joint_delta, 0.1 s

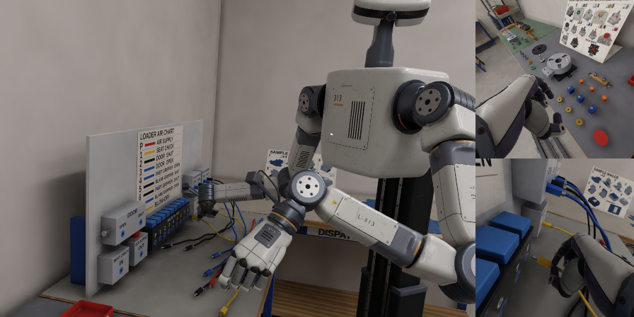R joints -8 25 24 76 -26 -79 123, 284 -684 43, 15 -38 -91, -69 -70 18, 0, tips 16 36 107, 19 50 109, 7 46 62, -10 43 56, -22 42 51. L joints 14 32 -28 120 6 -84 79, 524 197 228, 20 -29 -93, -82 -57 0, 18, tips 17 -24 106, 17 -70 107, 6 -44 74, -10 -40 66, -22 -39 60. Torso joints 937. Base. Camera 804 788 574, -41 -90 -16, -91 41 7

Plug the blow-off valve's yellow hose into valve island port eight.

R497501499503505512494501t503515491i503485488m500500500r500500499l500501500 L500500500500500500500501t500501500m500500500r500500500l500500500 B500500500
